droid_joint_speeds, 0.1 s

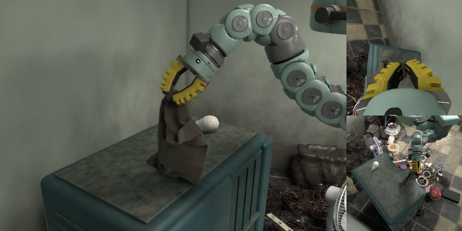R joints 108 30 -33 15 22 -37 107, 581 -362 253, 68 -17 -71, 47 -64 60, 4. Torso joints 587. Camera 867 180 427, -44 -83 -34, -88 47 0

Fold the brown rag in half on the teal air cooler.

[-0.07, 0.02, 0.06, 0.01, 0.08, -0.02, 0.04, 0.94, 0.085]
